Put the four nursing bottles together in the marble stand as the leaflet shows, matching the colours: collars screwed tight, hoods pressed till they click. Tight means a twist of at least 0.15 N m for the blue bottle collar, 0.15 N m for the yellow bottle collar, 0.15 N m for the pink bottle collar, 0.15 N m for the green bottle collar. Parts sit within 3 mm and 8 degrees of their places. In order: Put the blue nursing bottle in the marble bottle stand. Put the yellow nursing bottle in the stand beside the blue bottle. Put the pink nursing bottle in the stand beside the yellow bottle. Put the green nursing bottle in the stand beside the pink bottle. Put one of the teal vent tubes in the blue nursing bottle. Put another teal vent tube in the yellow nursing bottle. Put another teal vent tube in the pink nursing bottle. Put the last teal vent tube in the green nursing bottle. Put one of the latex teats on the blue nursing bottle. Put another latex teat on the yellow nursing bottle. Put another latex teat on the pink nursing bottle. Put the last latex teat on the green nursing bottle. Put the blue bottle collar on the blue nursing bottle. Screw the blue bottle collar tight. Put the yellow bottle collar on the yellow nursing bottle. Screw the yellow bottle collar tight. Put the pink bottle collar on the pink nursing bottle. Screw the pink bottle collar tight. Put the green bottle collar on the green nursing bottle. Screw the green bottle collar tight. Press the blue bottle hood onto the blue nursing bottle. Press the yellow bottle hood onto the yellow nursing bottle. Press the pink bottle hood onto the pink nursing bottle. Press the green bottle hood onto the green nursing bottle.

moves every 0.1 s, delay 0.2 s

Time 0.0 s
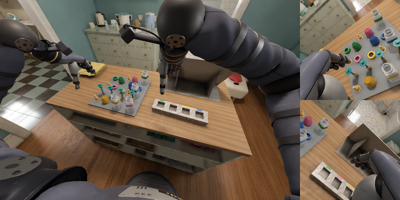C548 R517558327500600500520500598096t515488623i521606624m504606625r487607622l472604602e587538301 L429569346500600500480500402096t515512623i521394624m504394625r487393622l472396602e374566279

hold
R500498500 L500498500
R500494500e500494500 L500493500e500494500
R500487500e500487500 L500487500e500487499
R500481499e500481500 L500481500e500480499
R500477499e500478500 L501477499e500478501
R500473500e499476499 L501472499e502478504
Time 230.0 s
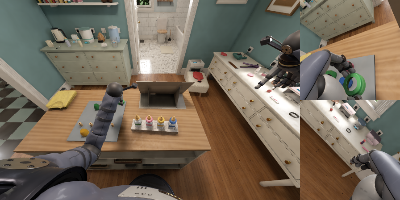C548 R642575343500600499597500523096t515488623i521606624m504606625r487607622l472604602e633541259 L456626361499600502546502411041t515483624i524427625m506427625r490457555l478458550e434626282

L544501467499499499500e536509485
L540510468499499500500e539511474
L528521476e525511470
L515529486500499500500e506509472
L505532494
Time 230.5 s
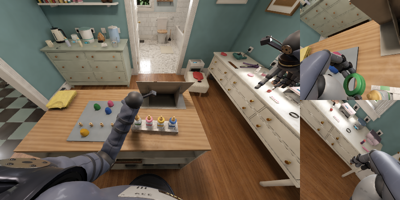C548 R642576343500600499597500524096t515488623i521606624m504606625r487607622l472604602e633541259 L479626344500600501548501412041t515483624i524427625m506427625r490457555l478458550e452630276

L501528499
L499516500
L500505500t502488499
hold
hold
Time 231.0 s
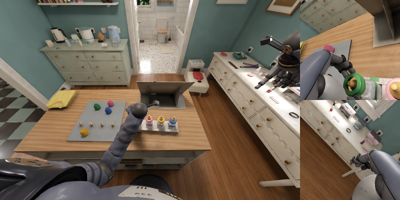C548 R642575343500600500597500524096t515488623i521606624m504606625r487607622l472604602e634541259 L482639342500600501549501413041t515483624i524427625m506427625r490457555l478458550e452633265

L500500500
L499503500
L499505500
L500505499500500499500
L500505499
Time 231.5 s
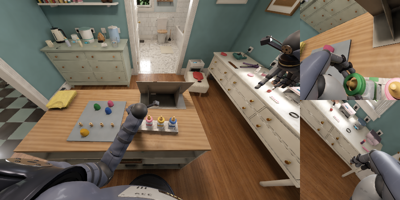C548 R642575343500600500597500524096t515488623i521606624m504606625r487607622l472604602e633541259 L482640342500600501549501413041t516483625i524427625m506427625r490457555l478458550e452634265

L500505500
L500505500
L500505500
L499506500
L499506500
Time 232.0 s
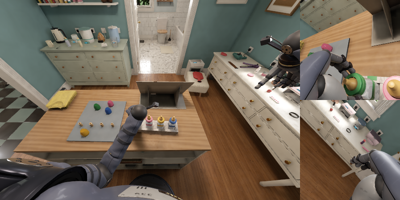C548 R642575343500600500597500523096t515488623i521606624m504606625r487607622l472604602e633541259 L482643342500600501549501413041t516483625i524427625m506427625r490457555l478458550e451634263

L500505500
hold
hold
L500501500500521500500e468498504
L500501500500542500500e439494508
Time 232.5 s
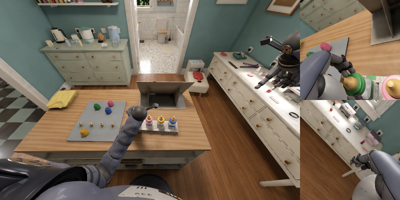C548 R642575343500600500597500524096t515488623i521606624m504606625r487607622l472604602e633541259 L482645342500600502549501413041t516483625i524427625m506427625r490457555l478458550e451634262

L498501500499550500500t500488498
L499501500499551500500
L501501499500551499500
L501501499500551499500
L501501499500551499500
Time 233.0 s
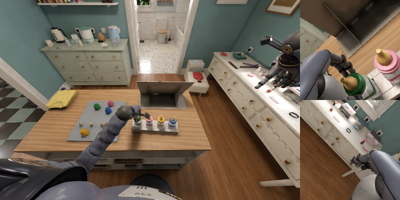C548 R642575343500600500597500524096t515488623i521606624m504606625r487607622l472604602e634541259 L482644342500600500476500403041t516483625i524426625m506427625r490457555l478458550e427630266

L500501499500550499500
L499501499500550499500
L499501499499551500500
L500501500499551500500e503483533
L500501500499551499500
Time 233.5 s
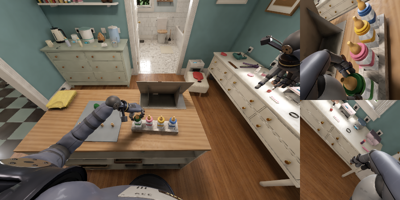C548 R642575343500600500597500524096t515488623i521606624m504606625r487607622l472604602e634541259 L482645341500600500408500461041t516483624i524426625m506427625r490457555l478458550e406616278

L500501499500551499500
L500501499500547500500
L499501500499529500500
L499501500499511500500
hold
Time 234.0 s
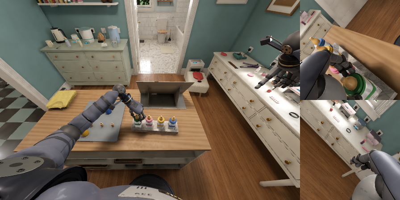C548 R642575343500600500597500523096t515488623i521606624m504606625r487607622l472604602e633541259 L482645341500600499411501546041t516483624i524426625m506427625r490457555l478458550e412608295

hold
hold
L500501500t500494499i499503499m500502499
L501500501500500500500t500501500i500501500m500501500
L501500500500501500500t500501500i500498500m500498500
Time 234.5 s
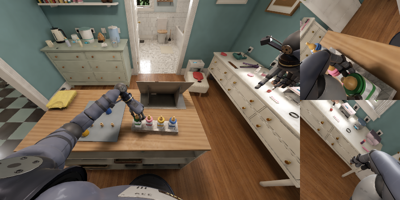C548 R642575343500600500597500523096t515488623i521606624m504606625r487607622l472604602e633541259 L482645341500600499414501550041t516483624i524426625m506427625r490457555l478458550e414608298

L500500500500497500500t500502500i500497500m500497500
L500501500500479500500t500503500i500496500m500496500
L500501500500461500500t500506500i500493500m500493500r500501502l500501501
L499500499500452500500t500504500i500495500r500502506l500502505e479512465
L499500499501449500500r500501504l500501504
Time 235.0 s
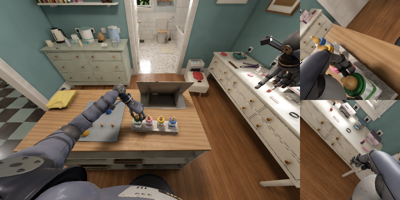C548 R642576343500600499597500524096t515488623i521606624m504606625r487607622l472604602e633541259 L482645341500600498405501532048t515486624i524423625m506423625r490457555l478458550e412608295

L500500500501449500500t500499500r500503504l501502504
L501500500501449500500r500501505l501501504e499518468
L501500501501449500500l501501504
L501500501501449500500e525527471
L500500500501449500500r500500502
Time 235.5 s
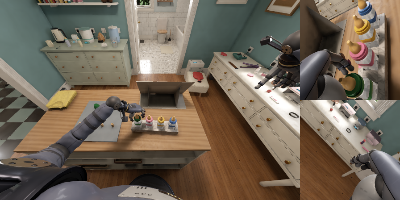C548 R642575343500600499597500523096t515488623i521606624m504606625r487607622l472604602e634541259 L482645341501600499418500443055t515488624i524419625m506419625r490460563l479461557e405616278

L500500500500449500500l500500501
L500500500500449500500
L500501500500449501500
L500501500500449501500e551512502
L501500500500452501500e542505511
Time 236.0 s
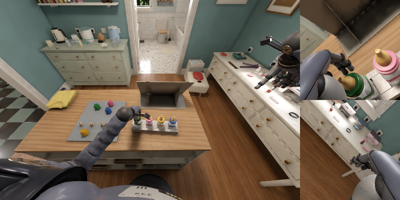C548 R642576343500600500597500523096t515488623i521606624m504606625r487607622l472604602e633541259 L482646342502600500497500400055t515488624i524418625m506418625r490460566l479461559e425630266

L500499500501470501500
L500499500500489501500
hold
hold
Lt500496500i500504500m500504500
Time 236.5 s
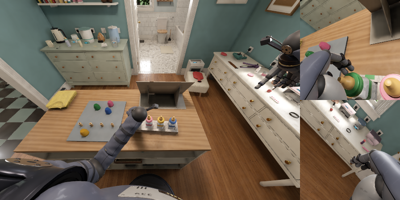C548 R642576343500600500597500524096t515488623i521606624m504606625r487607622l472604602e633541259 L482646342501600501550500413055t515488624i524418625m506418625r490460566l479461559e442633267

Lt500495500i500505500m500505500
Li500505500m500505500
Lt500496500i500505500m500505500
Lt500496500i500505500m500505500
Lt499500500i500505500m500502500
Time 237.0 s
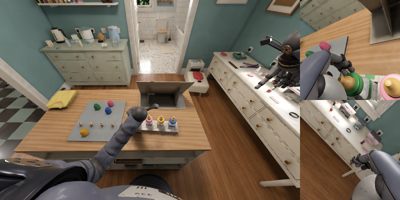C548 R642576343500600500597500524096t515488623i521606624m504606625r487607622l472604602e633541259 L482646342501600501550500413046t516484624i524423625m506423625r490460566l479461559e442633267

L500500500500503500500t500497500i499501500
L500500501500520500500t500490499i499503500m500503499r500500498l500499499
L500501501500539500500t501483497i499506499m500507498r500500497l501500497
L500501500500548500500t501482496i499508498e444487502
L499500499500551500500t501481496i499510498m500510497r500500497l501499497
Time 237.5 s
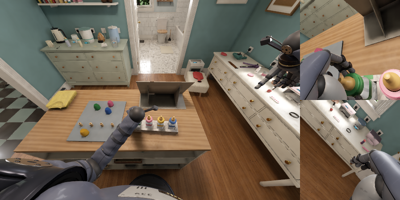C548 R642576343500600500597500524096t515488623i521606624m504606625r487607622l472604602e633541259 L482646342501600501532500405042t515483625i524425626m506425625r490460565l479461559e439632267

L499500500500551499500r500500497l501500497
L500500500500550499500t500483497
L500500500500550499500r500500497l500500498
L500500500500551499500
L499500500500551499500t500482496m500509498r500499497l500499498e480473527
